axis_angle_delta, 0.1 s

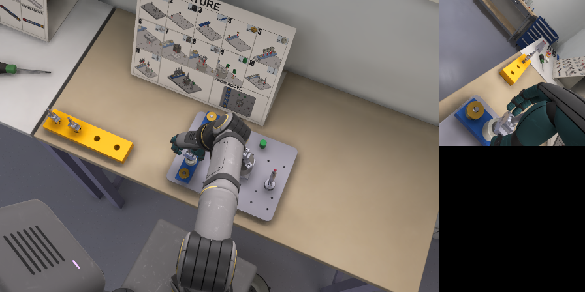R 334 174 94, -1 -3 -100, -8 100 -3, 42, tips 13 12 105, 18 67 105, 4 67 106. Base. Camera 9 -63 1126, 34 16 -93, 44 -90 1

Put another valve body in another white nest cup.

position: 0.0 -0.1 1.8; rotation: 0.38 -0.93 0.01 0.3; gripper: 4.3; thumb: 0.0 0.0 0.0; index: 0.0 0.0 0.0; middle: 0.0 -0.1 0.0
base: 0.0 0.0 0.0
